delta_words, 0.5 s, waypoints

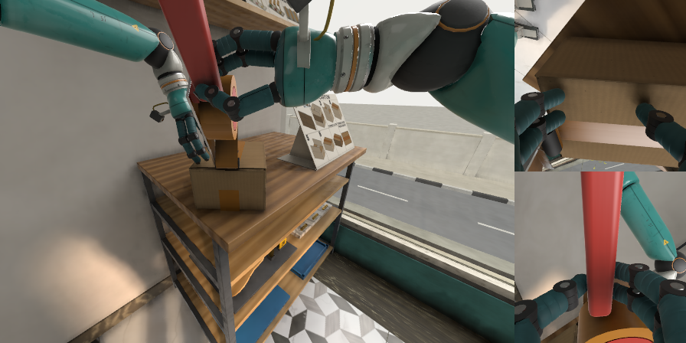R -61 -16 253, -97 9 22, 8 -76 64, 15, tips 0 -18 145, 12 15 146, -12 14 146. L -131 135 433, 34 94 -6, 3 5 100, 68, tips 0 43 146, 12 -41 147, -12 -42 147. Base. Head 8 24. Camera 269, 0 40 91, 100 0 0

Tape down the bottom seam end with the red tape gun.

R left 1 down 39 near 40 tipaway 15 close 15t500524489i500480491m500480491 L down 10 near 1 cw 1 open 3t500502501i500498501m500500500 B500500500 E496498
